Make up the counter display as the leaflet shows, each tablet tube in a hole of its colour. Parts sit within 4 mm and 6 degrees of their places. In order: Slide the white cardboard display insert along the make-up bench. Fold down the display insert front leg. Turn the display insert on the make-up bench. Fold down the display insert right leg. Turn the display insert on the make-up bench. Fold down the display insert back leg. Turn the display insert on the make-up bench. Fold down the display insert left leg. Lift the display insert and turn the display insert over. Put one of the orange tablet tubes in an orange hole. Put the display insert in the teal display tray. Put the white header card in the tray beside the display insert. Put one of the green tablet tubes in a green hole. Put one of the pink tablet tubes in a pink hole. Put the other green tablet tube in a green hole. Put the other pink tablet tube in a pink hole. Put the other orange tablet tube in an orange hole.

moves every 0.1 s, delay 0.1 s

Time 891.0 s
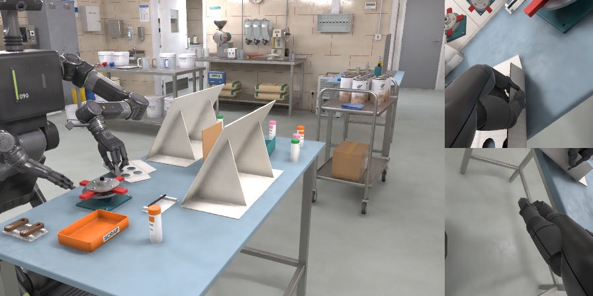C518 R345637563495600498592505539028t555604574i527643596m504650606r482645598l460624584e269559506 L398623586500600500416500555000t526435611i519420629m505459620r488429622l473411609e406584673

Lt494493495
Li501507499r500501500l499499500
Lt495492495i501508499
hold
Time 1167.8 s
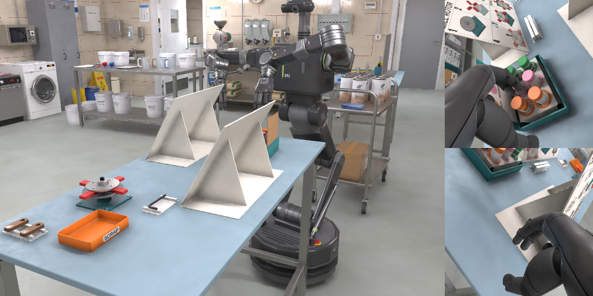C518 R503597731500600500496500400045t515517624i524578625m506577625r490540566l478539560e488544833 L543587673499600500532501595070t515496624i524411625m506411625r490459566l479461559e612514652

L518493531501493500500e489491510
L516496527500495500500
L513498522500496499500
L509499514
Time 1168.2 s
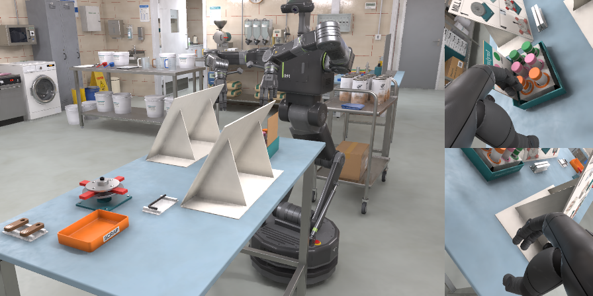C518 R503597731500600500496500400045t515517624i524578625m506577625r490540566l478539560e488544833 L550585684499600500524501597070t515496624i524411625m506411625r490459566l479461559e608511656

hold
hold
hold
hold
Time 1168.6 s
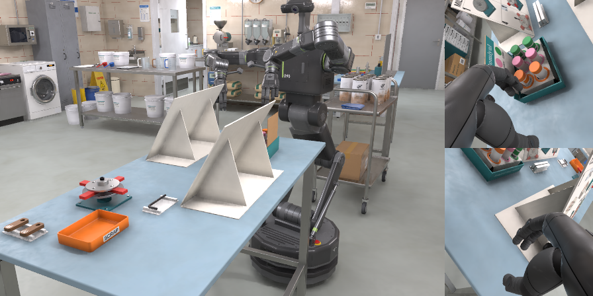C518 R503597731500600500496500400045t515517624i524578625m506577625r490540566l478539560e488544833 L551585687500600500523500597070t515496624i524411625m506411625r490459566l479461559e606510657

hold
hold
hold
hold
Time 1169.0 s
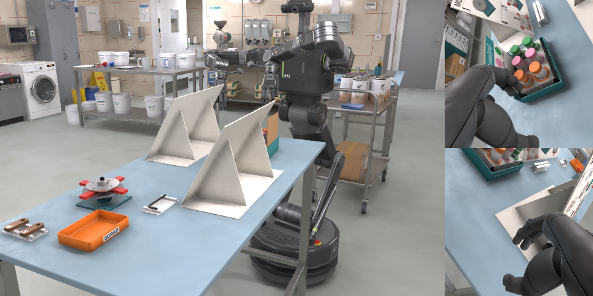C518 R503597731500600500496500400045t515517624i524578625m506577625r490540566l478539560e488544833 L551585687500600500523500597070t515496624i524411625m506411625r490459566l479461559e606510657

hold
hold
hold
hold
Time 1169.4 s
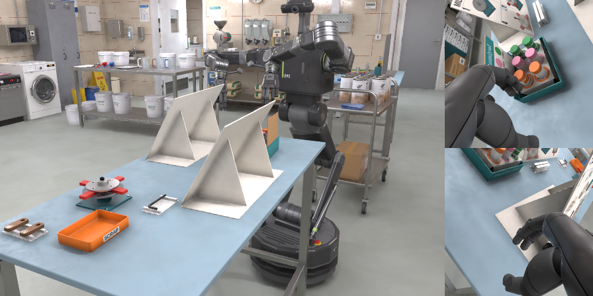C518 R503597731500600500496500400045t515517624i524578625m506577625r490540566l478539560e488544833 L551585687500600500523500597070t515496624i524411625m506411625r490459566l479461559e606510657

done
